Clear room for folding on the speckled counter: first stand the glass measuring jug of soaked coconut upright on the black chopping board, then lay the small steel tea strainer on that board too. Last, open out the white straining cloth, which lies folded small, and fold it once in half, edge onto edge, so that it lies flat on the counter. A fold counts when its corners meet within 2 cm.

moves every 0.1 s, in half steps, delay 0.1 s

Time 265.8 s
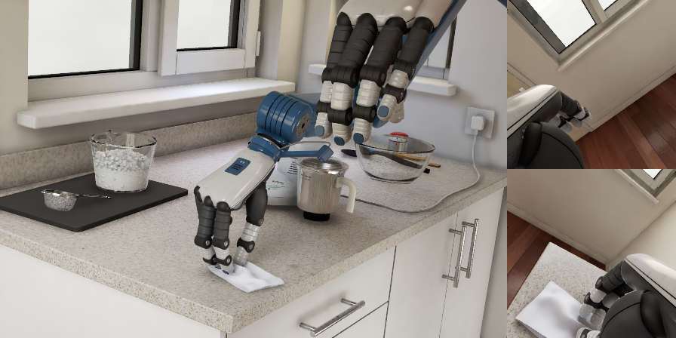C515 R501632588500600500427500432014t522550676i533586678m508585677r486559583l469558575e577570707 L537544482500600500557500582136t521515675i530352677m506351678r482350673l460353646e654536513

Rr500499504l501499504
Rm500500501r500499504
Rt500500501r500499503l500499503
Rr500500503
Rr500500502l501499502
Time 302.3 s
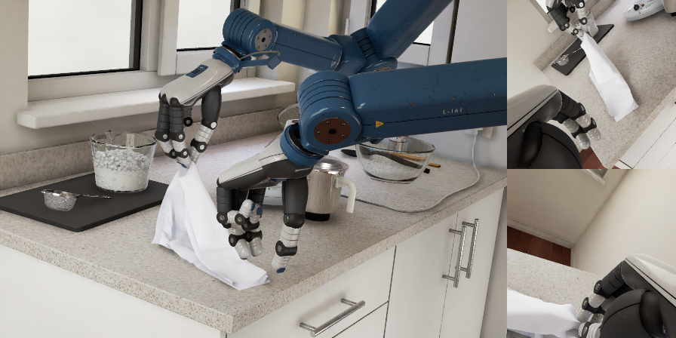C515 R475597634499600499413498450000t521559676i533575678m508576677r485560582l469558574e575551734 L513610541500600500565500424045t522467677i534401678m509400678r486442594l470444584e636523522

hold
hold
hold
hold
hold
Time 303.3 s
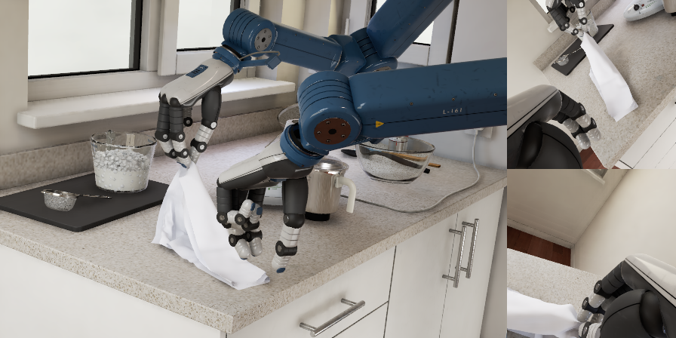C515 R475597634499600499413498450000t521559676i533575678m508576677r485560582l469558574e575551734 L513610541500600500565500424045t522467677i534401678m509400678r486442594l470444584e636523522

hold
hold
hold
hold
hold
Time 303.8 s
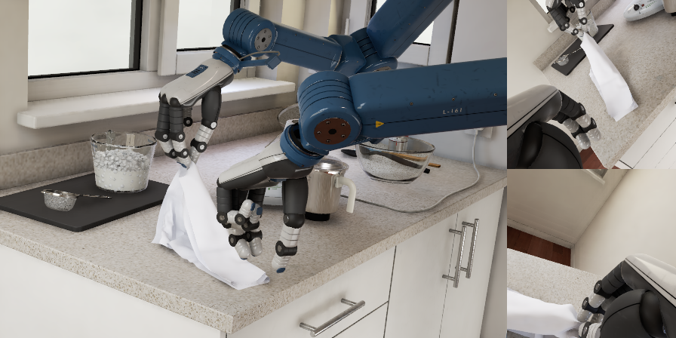C515 R475597634499600499413498450000t521559676i533575678m508576677r485560582l469558574e575551734 L513610541500600500565500424045t522467677i534401678m509400678r486442594l470444584e636523522

hold
hold
hold
hold
hold
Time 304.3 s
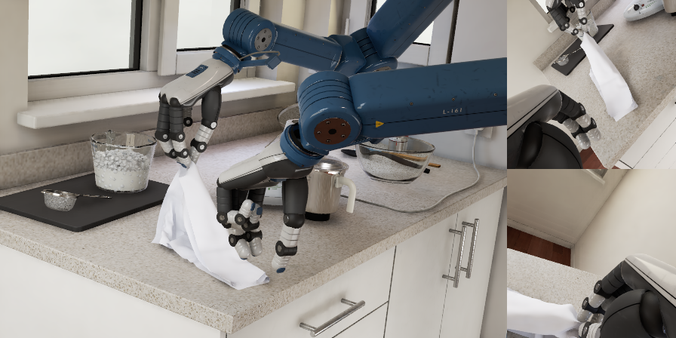C515 R475597634499600499413498450000t521559676i533575678m508576677r485560582l469558574e575551734 L513610541500600500565500424045t522467677i534401678m509400678r486442594l470444584e636523522

hold
hold
hold
hold
hold
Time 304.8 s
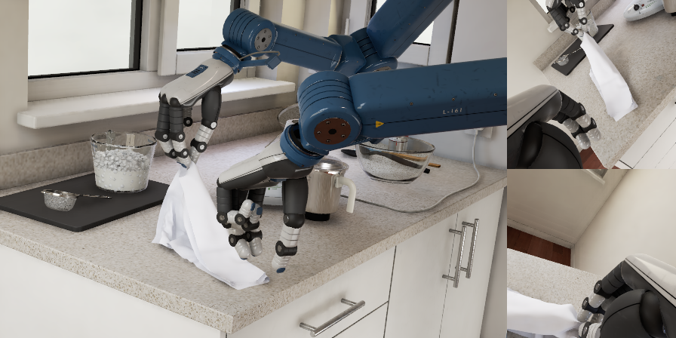C515 R475597634499600499413498450000t521559676i533575678m508576677r485560582l469558574e575551734 L513610541500600500565500424045t522467677i534401678m509400678r486442594l470444584e636523522

hold
hold
hold
hold
hold
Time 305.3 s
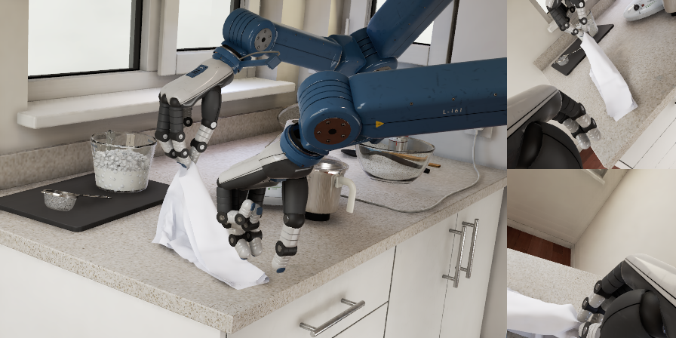C515 R475597634499600499413498450000t521559676i533575678m508576677r485560582l469558574e575551734 L513610541500600500565500424045t522467677i534401678m509400678r486442594l470444584e636523522

hold
L500508516498498499500
L498522533496496499500
L494536551493494498500
L494542559489494499500
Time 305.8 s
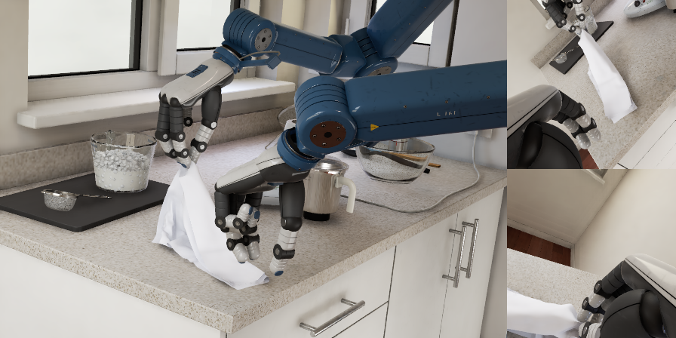C515 R475597634498600499413498450000t521559676i533575678m508576677r485560582l469558574e575551734 L513614545501600498566498425045t522467677i534401678m509400678r486442594l470444584e635524524

L494544566489494499500
L495542563489492499500
L496532550492494500500
L499522535494496501500
L502510518
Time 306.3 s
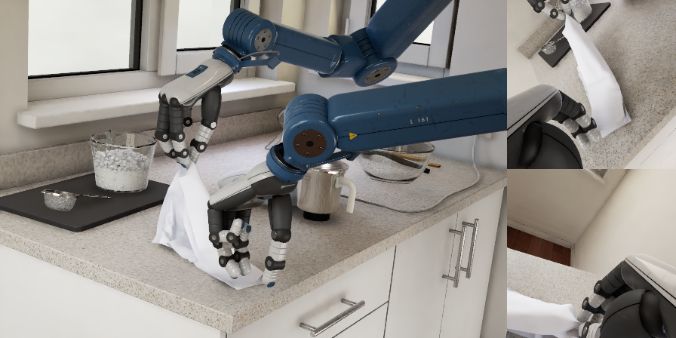C515 R475597634499600499413498450000t521559676i533575678m508576677r485560582l469558574e574551734 L510625560504599490570490430045t522467677i534401678m509400678r486442594l470444584e631528534

hold
hold
hold
hold
hold
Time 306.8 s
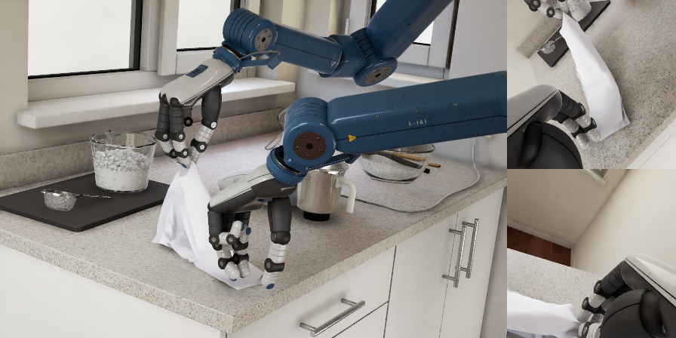C515 R475597634498600499413498450000t521559676i533575678m508576677r485560582l469558574e574551734 L510626561504599489571490430045t522467677i534401678m509400678r486442594l470444584e631529535

hold
hold
L501506504
L498518507
L498520509
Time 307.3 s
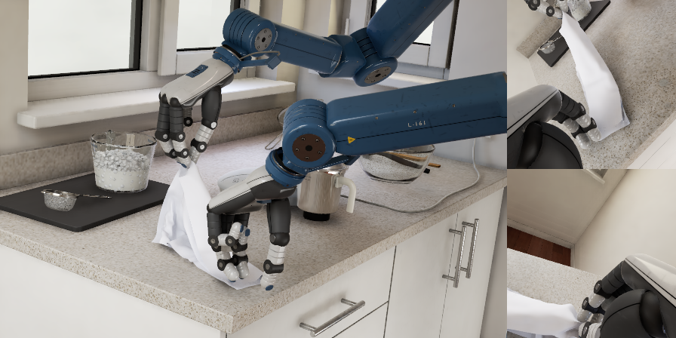C515 R475597634498600499413498450000t521559676i533575678m508576677r485560582l469558574e575551734 L510627561504599490571490430045t522467677i534401678m509400678r486442594l470444584e631529536

L500516508
L503512505498500500500
L503506503
hold
L506500499
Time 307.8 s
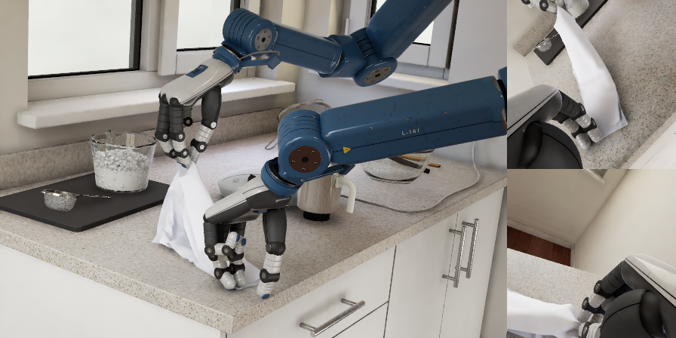C515 R475597634498600499413498450000t521559676i533575678m508576677r485560582l469558574e574551734 L509631563504599489571490430044t522467677i534402678m509400678r486442594l470444584e628530541

hold
hold
hold
R505506513
R508514525 Li500498501
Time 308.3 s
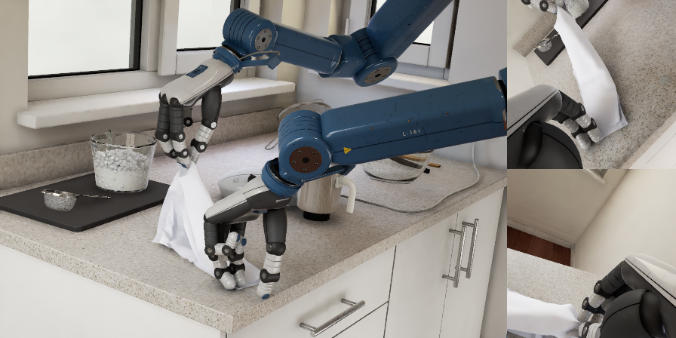C515 R475597634498600499413498450000t521559676i533575678m508576677r485560582l469558574e574551734 L509631563504599490571490430044t522467677i534402678m509400678r486442594l470444584e628530541

R510520532500502500500
R511520534500504500500
R511522534
R508522533500502500500
R509524535e518494514
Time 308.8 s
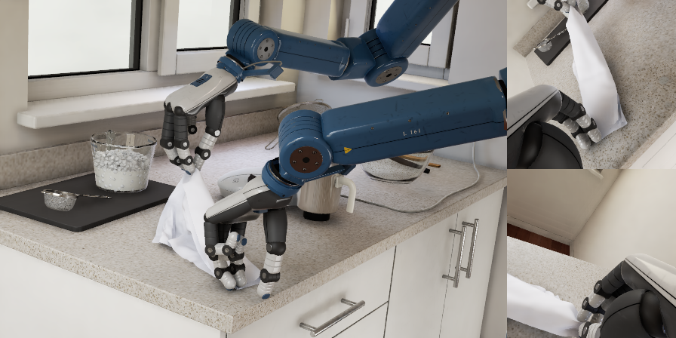C515 R477603643499600499413498452000t521559676i533575678m508576677r485560582l469558574e581551738 L509631563504599490571490430045t522467677i533402678m509400678r486442594l470444584e629530541

R508522533500504502500e518494512
R509520535e519498510 Li501497500
R508520533500502500500 Le487492514
R509520529500502500500
R506514523
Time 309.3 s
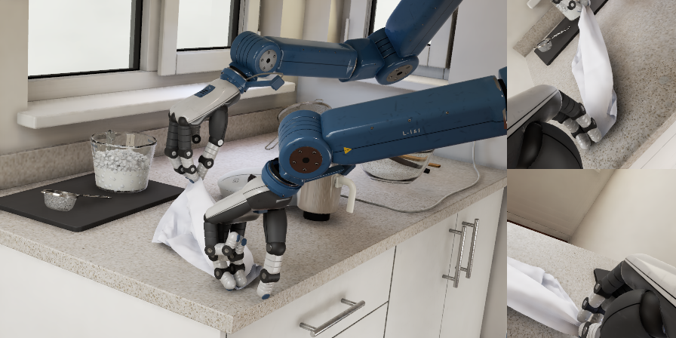C515 R479610652499600499411498454000t521559676i533575678m508576677r485560582l469558574e588549741 L509631563504599489571490430045t522467677i534401678m509400678r486442594l470444584e628530541

R506506515
R503500505 Li500497501
hold
hold
hold
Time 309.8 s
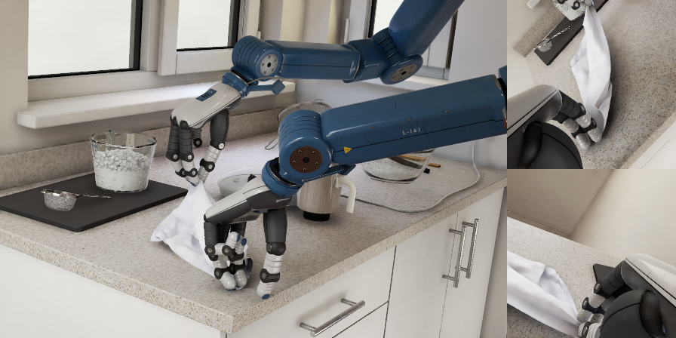C515 R479611654498600499411498454000t521559676i533575678m508576677r485560582l469558574e591549742 L509631563504599489571490430045t522467677i534401678m509400678r486442594l470444584e628530541

hold
Li500497501
hold
hold
hold
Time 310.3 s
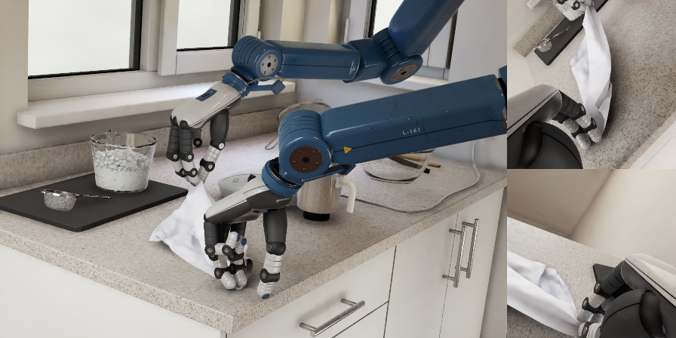C515 R479611654498600499411498454000t521559676i533575678m508576677r485560582l469558574e591549742 L509631563504599489571490430045t522467677i534401678m509400678r486442594l470444584e628530541

hold
hold
Li500496500
hold
hold
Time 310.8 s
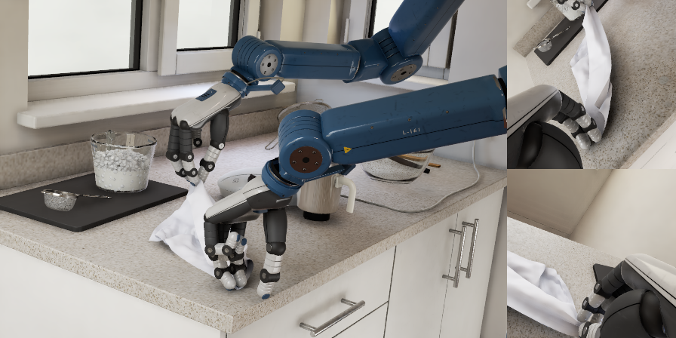C515 R479611654498600499411498454000t521559676i533575678m508576677r485560582l469558574e591549742 L509631563504599489571490430045t522467677i534401678m509400678r486442594l470444584e628530541

hold
hold
hold
Li500497501
hold
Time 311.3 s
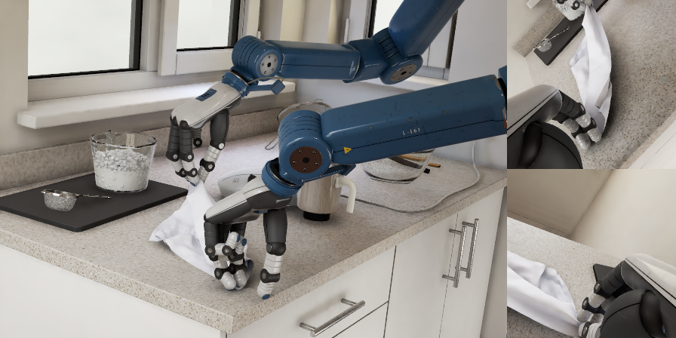C515 R479611654498600499411498454000t521559676i533575678m508576677r485560582l469558574e591549742 L509631563504599489570490430045t522467677i534401678m509400678r486442594l470444584e628530541

hold
hold
hold
Li500496501
hold
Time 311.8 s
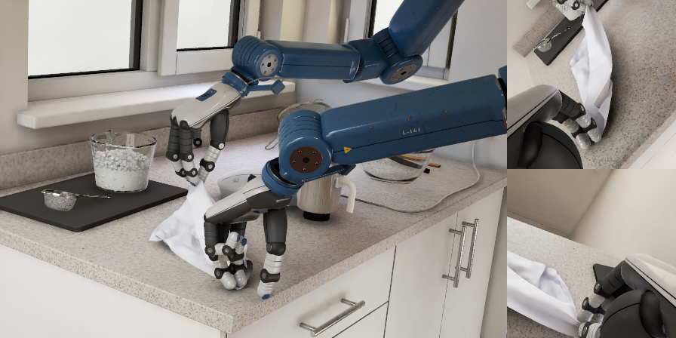C515 R479611654498600499411498454000t521559676i533575678m508576677r485560582l469558574e591549742 L509631563504599489570490430045t522467677i534401678m509400678r486442594l470444584e628530541

hold
hold
hold
hold
hold
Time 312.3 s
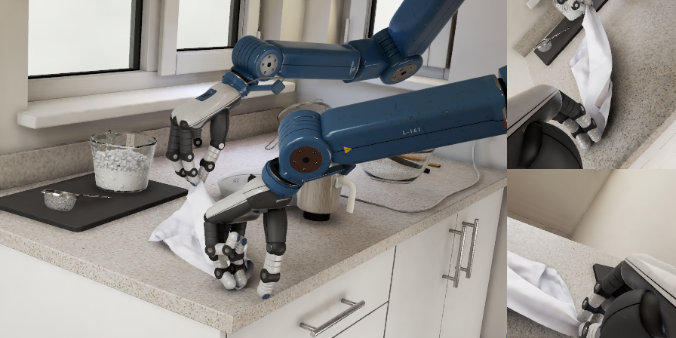C515 R479611654498600499411498454000t521559676i533575678m508576677r485560582l469558574e591549742 L509631563504599489570490430045t522467677i533401678m509400678r486442594l470444584e628530541

hold
hold
Li501496501
hold
hold
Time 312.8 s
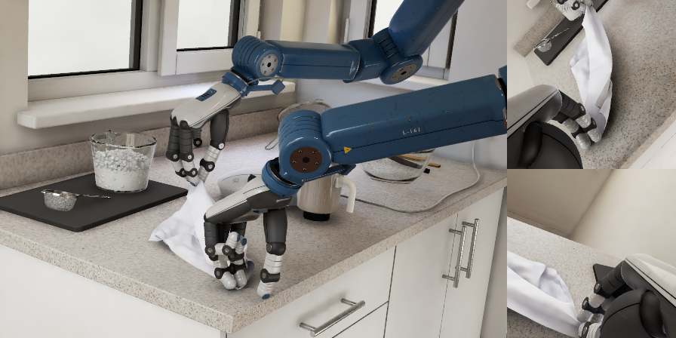C515 R479611654498600499411498454000t521559676i533575678m508576677r485560582l469558574e591549742 L509631563504599489570490430045t522467677i534401678m509400678r486442594l470444584e628530541

hold
Li500496501
hold
hold
hold
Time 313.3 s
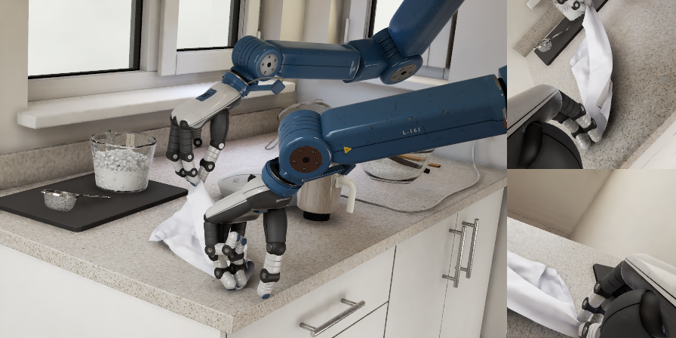C515 R479611654498600499411498454000t521559676i533575678m508576677r485560582l469558574e591549742 L509631563504599489571490430045t522467677i534401678m509400678r486442594l470444584e628530541

hold
hold
hold
hold
hold
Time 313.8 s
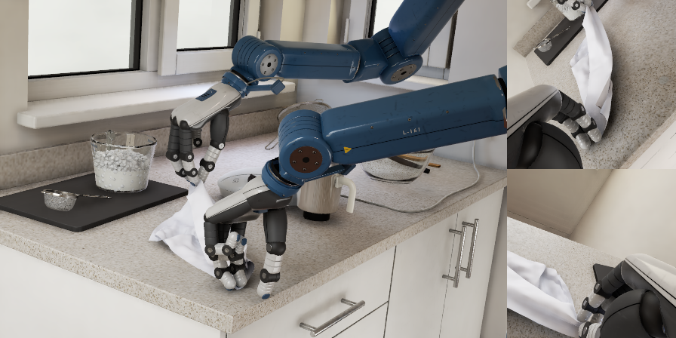C515 R479611654498600499411498454000t521559676i533575678m508576677r485560582l469558574e591549742 L509631563504599489571490430045t522467677i534401678m509400678r486442594l470444584e628530541

hold
hold
hold
hold
hold
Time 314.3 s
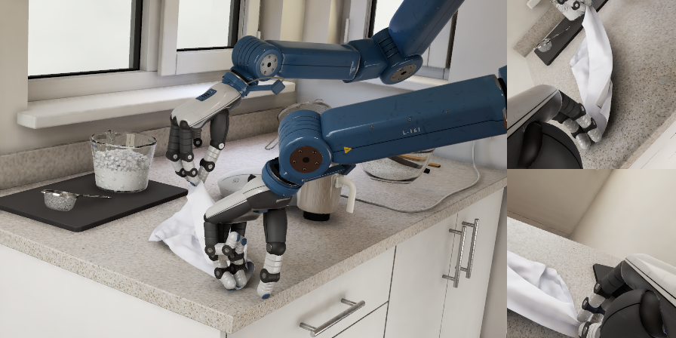C515 R479611654498600499411498454000t521559676i533575678m508576677r485560582l469558574e591549742 L509631563504599489571490430045t522467677i534401678m509400678r486442594l470444584e628530541

hold
hold
Li500495500
hold
hold
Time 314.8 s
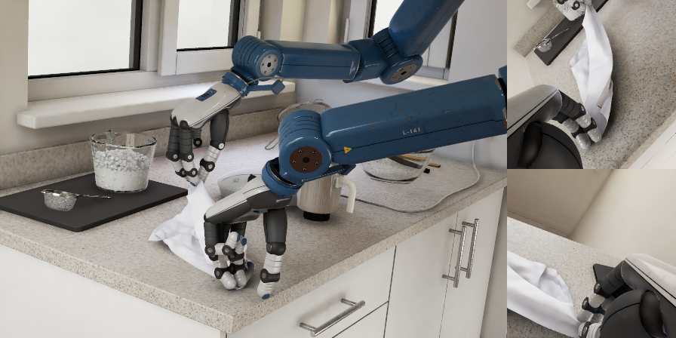C515 R479611654498600499411498454000t521559676i533575678m508576677r485560582l469558574e591549742 L509631563504599489571490430045t522467677i534401678m509400678r486442594l470444584e628530541

Li500496501
hold
hold
hold
hold
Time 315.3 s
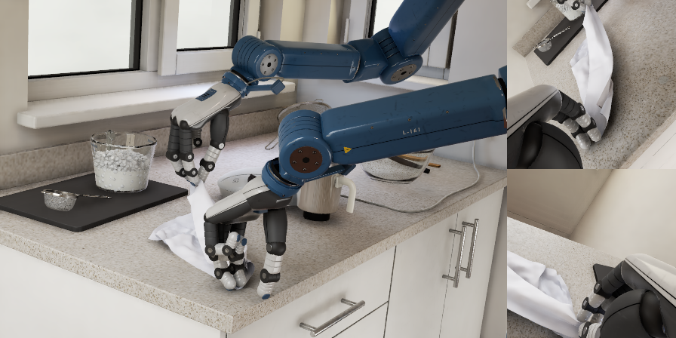C515 R479611654498600499411498454000t521559676i533575678m508576677r485560582l469558574e591549742 L509631563504599489570490430045t522467677i533400678m509400678r486442594l470444584e628530541

Li501497501
hold
hold
hold
hold
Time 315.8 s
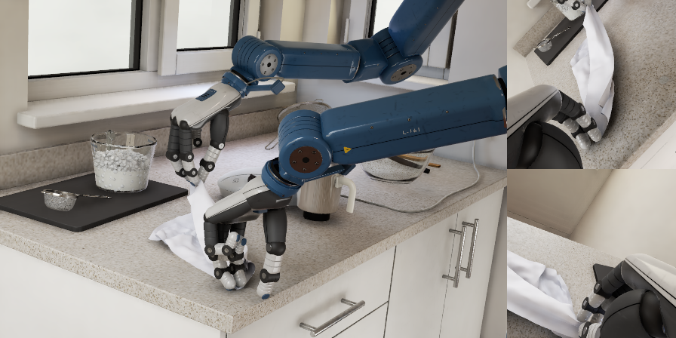C515 R479611654498600499411498454000t521559676i533575678m508576677r485560582l469558574e591549742 L509631563504599489571490430045t522467677i534401678m509400678r486442594l470444584e628530541

hold
hold
Li500496501
hold
hold
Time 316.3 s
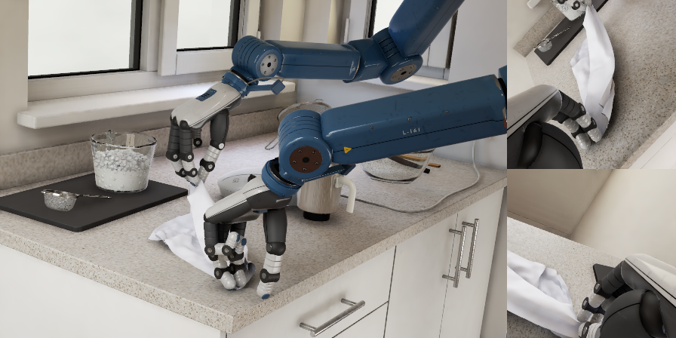C515 R479611654498600499411498454000t521559676i533575678m508576677r485560582l469558574e591549742 L509631563504599489571490430045t522467677i534401678m509400678r486442594l470444584e628530541

R507514504
R510532508501500498500
R513544511
R511546512
R511542512 Li500497500
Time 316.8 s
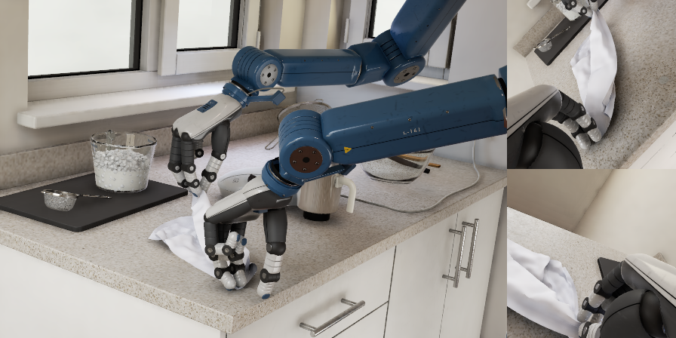C515 R481619656500600500411500454000t521559676i533575678m508576677r485560582l469558574e592550742 L509631563504599489571490430045t522467677i534401678m509400678r486442594l470444584e628530541

R508534508500502500500
R507530504
R507528504500500500500
R507526504 Li500497501
R507522502
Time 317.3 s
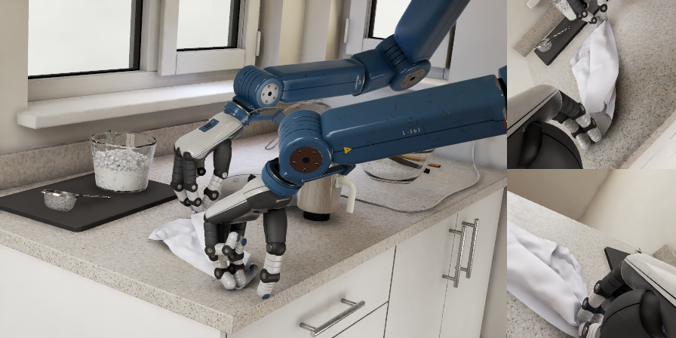C515 R482629657500600500411500454000t521559676i533575678m508576677r485560582l469558574e595552740 L509631563504599489571490430045t522467677i534401678m509400678r486442594l470444584e628530541

R504512501
hold
hold
hold
hold
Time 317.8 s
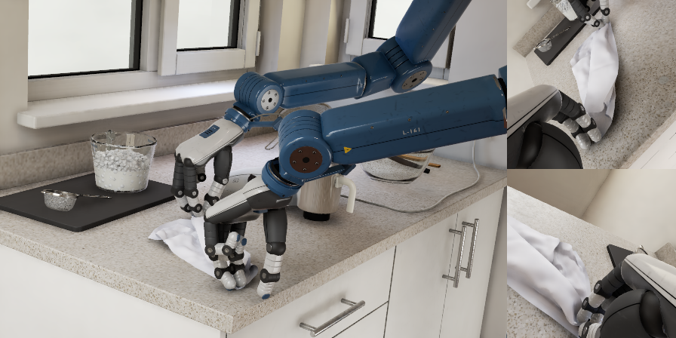C515 R483631658500600500411500454000t521559676i533575678m508576677r485560582l469558574e596553739 L509631563504599489571490430045t522467677i533401678m509400678r486442594l470444584e628530541

Rt500500499i500500499m500502500r500500501l501500501
Rt500491501i500509501m500510501r500498506l501498505
Rt500481501i500518501m500518501r500499505
Rt500480501i500518501m500517501r500498509l501496505 Li501497501
Ri500511500r500499507l501498504
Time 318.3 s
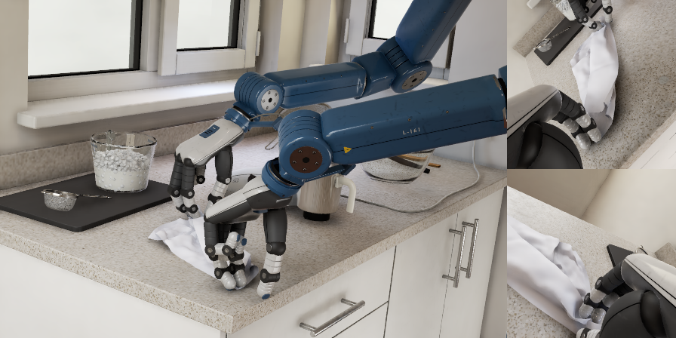C515 R483631658500600500411500454023t521545677i533589678m509590677r486558587l470556579e596553739 L509631563504599489571490430045t522467677i533401678m509400678r486442594l470444584e628530541

Rr500498504l501499503
Rr500500502
Rl500501502
hold
hold
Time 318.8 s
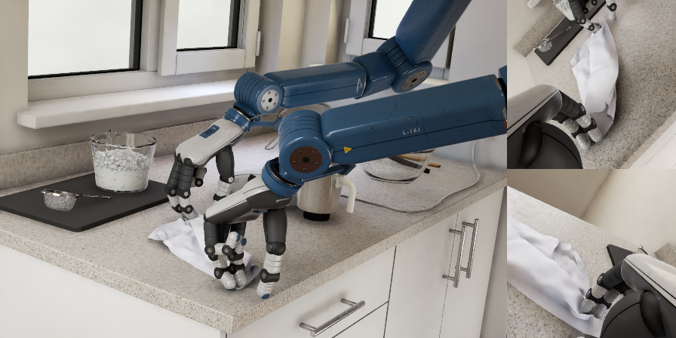C515 R483631658500600500411500454038t521537677i533596678m509596678r486557594l470555584e596553739 L509631563504599489571490430045t522467677i534401678m509400678r486442594l470444584e628530541

Li500497500
hold
R502484501
R502464500
R499448494
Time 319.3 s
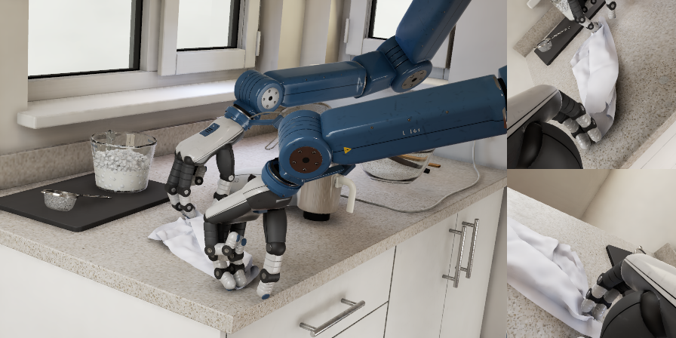C515 R483629658500600500411500454038t521536677i533596678m509596678r486557594l470555584e596553740 L509631563504599489571490430045t522467677i534401678m509400678r486442594l470444584e628530541

R494444485 Li500497501
R484458463
R473482435500502500500
R464498416
R463502412502502500500
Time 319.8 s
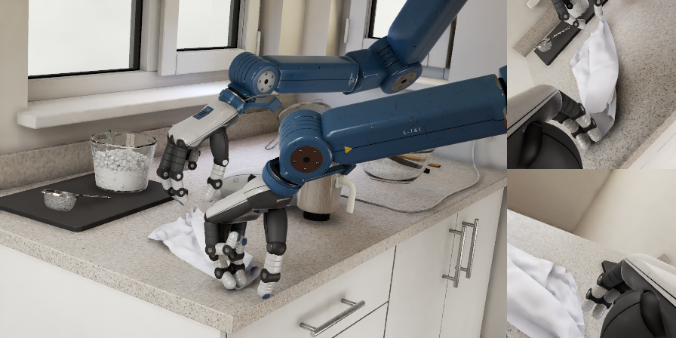C515 R478620647500600500411500455038t521536677i533596678m509596678r486557594l470555584e590554737 L509631563504599489571490430045t522467677i533401678m509400678r486442594l470444584e628530541

R464502414500502500500
R464502416
R470500429499502502500
R478500448
R490500469
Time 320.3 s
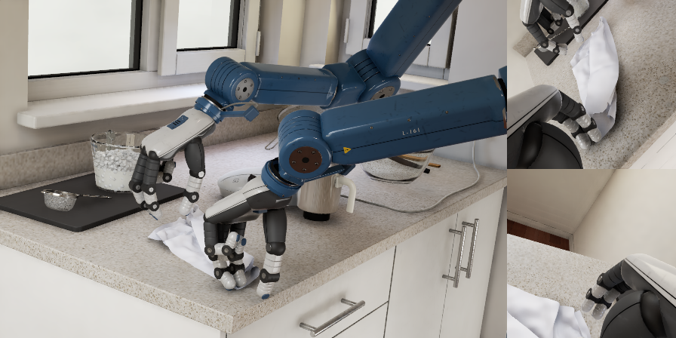C515 R468622626501600500410501457038t521536677i533596678m509596678r486557594l470555584e575562720 L509631563504599490571490430045t522467677i534401678m509400678r486442594l470444584e628530541

hold
hold
hold
R502496501500502500500
R502498501
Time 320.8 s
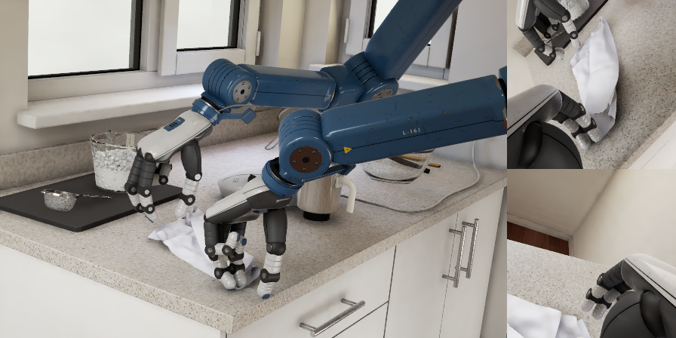C515 R467622624500600500410500457038t521536677i533596678m509596678r486557594l470555584e573564716 L509631563504599489571490430045t522467677i534401678m509400678r486442594l470444584e628530541

R500508506503496497500
R495520514509492494500
R492528518512490491500
R493530520512490491500
R494524518509492494500
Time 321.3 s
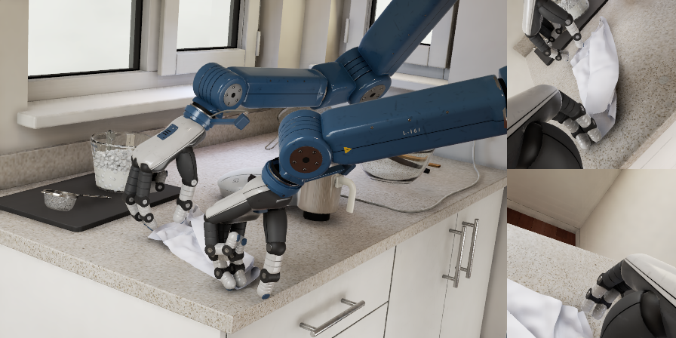C515 R466627627505600507412508453038t521536677i533596678m509596678r486557594l470555584e568561717 L509631563504599490571490430045t522467677i534401678m509400678r486442594l470444584e628530541

R499516511505494497500
R503512503
R502508501500500500500
R502506501
hold
